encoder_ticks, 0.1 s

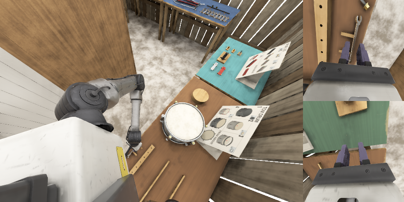R joints 26 1 -147 126 -147 95 -50, -151 -108 133, -28 -24 -93, -45 89 -9, 27. L joints 39 39 -124 123 -155 55 -42, 70 121 59, -25 -25 -94, -52 85 -9, 22. Torso joints 759. Base. Head 70 64. Camera 182 58 867, 15 41 -90, 94 -35 0
2342,2059,378,3485,379,3128,1475,27,2486,2487,642,3451,284,2668,1571,22,759,0,0,2048,2840,2778

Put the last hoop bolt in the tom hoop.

2342,2059,378,3485,379,3128,1475,27,2480,2491,649,3450,285,2668,1557,22,759,0,0,2048,2840,2778
